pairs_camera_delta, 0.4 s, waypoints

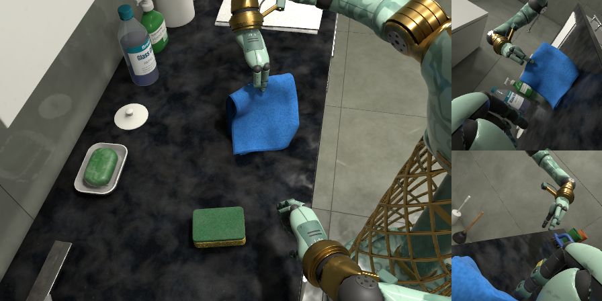R 70 -126 840, 9 70 71, 12 70 -70, 1, tips 10 24 104, 17 39 104, 5 38 53. L 100 128 676, -26 27 93, 25 95 -20, 43, tips 13 -2 104, 13 -77 105, 6 -37 62. Camera 724, -7 -59 -81

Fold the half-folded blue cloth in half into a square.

R: position x=-4 y=-16 z=+63 rotation rx=-5.2 ry=+0.7 rz=+0.1 grip=-1 thumb thumb_x=+4 thumb_y=+10 thumb_z=-2 index index_x=+0 index_y=-9 index_z=-4 middle middle_x=+0 middle_y=+0 middle_z=+0 | L: position x=+0 y=+0 z=+0 grip=-1 thumb thumb_x=+0 thumb_y=+0 thumb_z=+0 index index_x=+0 index_y=+0 index_z=+0 middle middle_x=+0 middle_y=+0 middle_z=+0
